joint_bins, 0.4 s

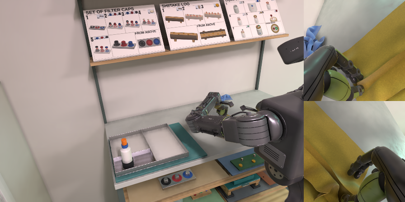R joints 74 37 -96 129 -136 114 -46, 381 -167 15, 1 -1 -100, 70 -71 1, 37, tips 15 10 124, 24 61 126, 6 63 125, -10 40 66, -21 39 60. L joints 68 12 -71 69 72 -57 -12, 565 -54 16, 1 -1 -100, -47 88 -1, 7, tips 15 -27 125, 24 -48 125, 7 -50 126, -10 -41 66, -21 -39 60. Torso joints 404. Base. Camera -406 671 699, 88 -23 -41, -28 -95 -9

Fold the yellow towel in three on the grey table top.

128 128 128 128 128 128 128 74 128 128 128 129 123 128 128 123 127 128 128 128 128 128 128 128 128 128 128 128 128 128 0 132 96 114 124 141 122 126 139 120 128 128 125 129 127 125 128 128 128 128
